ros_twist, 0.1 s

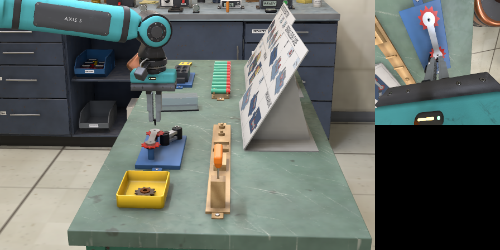R 608 212 94, 0 0 -100, -100 1 0, 7. Camera 786 -1182 556, -6 94 -33, 100 6 -1

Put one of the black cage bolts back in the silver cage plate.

twist: {linear: {x: 0.000, y: 0.002, z: -0.004}, angular: {x: 0.00, y: 0.00, z: 0.00}}
gripper: {position: 0.000}
